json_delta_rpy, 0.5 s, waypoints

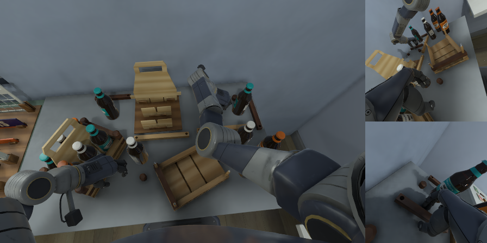R 579 -227 16, 0 0 -100, -2 -100 0, 38, tips 15 21 125, 24 74 126, 7 73 125, -10 40 66, -21 39 60. L 250 203 132, -1 0 -100, -58 81 0, 41, tips 15 -19 124, 24 -75 125, 6 -74 125, -10 -40 66, -21 -39 59. Base. Head -6 60. Camera 99 -5 734, 49 -5 -87, -10 -99 0

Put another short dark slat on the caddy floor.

{"right": {"position": {"x": 0.0, "y": -0.1, "z": -0.1}, "rotation": {"roll": 0.2, "pitch": 0.2, "yaw": 0.2}, "grip": 0.18, "thumb": {"thumb_x": 0.1, "thumb_y": 10.4, "thumb_z": 0.0}, "index": {"index_x": 0.0, "index_y": -12.1, "index_z": -0.9}, "middle": {"middle_x": 0.0, "middle_y": -9.8, "middle_z": 0.0}, "ring": {"ring_x": 0.0, "ring_y": -0.3, "ring_z": -0.7}, "little": {"little_x": 0.4, "little_y": -0.9, "little_z": -0.6}}, "left": {"position": {"x": 0.3, "y": -0.5, "z": 0.0}, "rotation": {"roll": 0.1, "pitch": 0.0, "yaw": 0.2}, "thumb": {"thumb_x": -0.1, "thumb_y": -0.3, "thumb_z": 0.0}, "index": {"index_x": 0.0, "index_y": -0.6, "index_z": -0.1}, "middle": {"middle_x": 0.0, "middle_y": -0.1, "middle_z": 0.0}, "ring": {"ring_x": 0.0, "ring_y": 0.0, "ring_z": -0.1}, "little": {"little_x": 0.5, "little_y": 0.1, "little_z": -0.9}}, "base": {"forward": -0.2, "left": -0.1, "turn_left": 0.0}, "head": {"pan": -0.1, "tilt": 0.0}}
